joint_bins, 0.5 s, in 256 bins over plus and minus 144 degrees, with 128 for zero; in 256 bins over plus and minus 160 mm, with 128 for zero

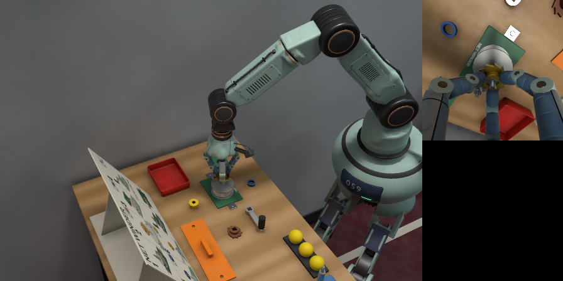R joints 38 27 97 9 48 -24, 386 -314 90, 0 1 -100, 94 -33 -1, 20, tips 0 -19 146, 17 9 146, -14 7 145. Torso joints 221. Base. Camera 1207 342 1118, -58 -49 -65, -65 76 0

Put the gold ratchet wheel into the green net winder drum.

128 129 129 128 126 128 10 128 128 128 128 128 128 128 128 128 128 128 128 128
